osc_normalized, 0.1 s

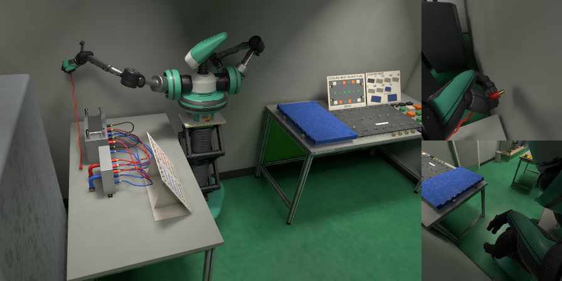R 250 -291 1140, 26 -42 -87, -94 -30 -13, 29, tips 15 25 124, 24 69 125, 6 68 125, -10 40 66, -21 39 59. L 273 801 1277, 62 4 -79, 1 -100 -5, 14, tips 16 -34 124, 23 -63 125, 6 -63 125, -10 -43 56, -22 -42 51. Base. Camera -1794 612 2093, 77 -30 -56, -31 -95 8

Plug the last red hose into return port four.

[0.000, 0.000, 0.000, 0.000, 0.000, 0.000, 0.41, 0.000, 0.000, 0.000, 0.000, 0.000, 0.000, 0.000, 0.000, 0.000, 0.000, 0.000, 0.000, 0.000, 0.000, 0.000, -0.002, -0.005, 0.133, 0.006, -0.041, -0.001, 1.00, 0.000, 0.000, 0.000, 0.000, 0.000, 0.000, 0.000, 0.000, 0.000, 0.000, 0.000, 0.000, 0.000, 0.000, 0.000, 0.000, 0.000, 0.000]
